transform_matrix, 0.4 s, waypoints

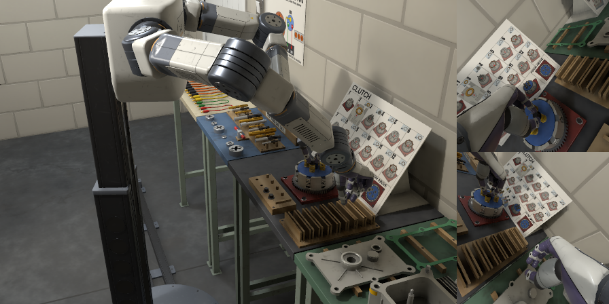R 567 -297 1022, 0 0 -100, 71 70 0, 10, tips 15 34 124, 23 59 125, 6 59 126, -10 40 66, -21 39 59. L 518 -6 979, 1 3 -100, -100 2 -1, 0, tips 15 -36 124, 16 -58 125, 6 -44 66, -10 -40 59, -21 -40 53. Base. Camera 291 -1412 1746, -2 89 -46, 100 1 -2
right matrix: -0.699 0.715 -0.001 0.567 0.715 0.699 0.000 -0.297 0.001 -0.001 -1.000 1.022; gripper: 0.010; thumb: 0.015 0.034 0.124; index: 0.023 0.059 0.125; middle: 0.006 0.059 0.126; ring: -0.010 0.040 0.066; little: -0.021 0.039 0.059
left matrix: -0.015 -1.000 0.007 0.518 -0.999 0.015 0.033 -0.006 -0.033 -0.006 -0.999 0.979; gripper: 0.000; thumb: 0.015 -0.036 0.124; index: 0.016 -0.058 0.125; middle: 0.006 -0.044 0.066; ring: -0.010 -0.040 0.059; little: -0.021 -0.040 0.053
base: 0.000 0.000 0.000

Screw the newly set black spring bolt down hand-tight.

right matrix: -0.699 0.715 -0.001 0.567 0.715 0.699 0.000 -0.297 0.000 -0.001 -1.000 1.022; thumb: 0.016 0.035 0.124
left matrix: -0.471 -0.882 0.008 0.518 -0.882 0.471 0.028 -0.006 -0.028 0.006 -1.000 0.980; thumb: 0.017 -0.050 0.119; index: 0.019 -0.044 0.120; middle: 0.006 -0.045 0.063; ring: -0.010 -0.042 0.056; little: -0.021 -0.041 0.052
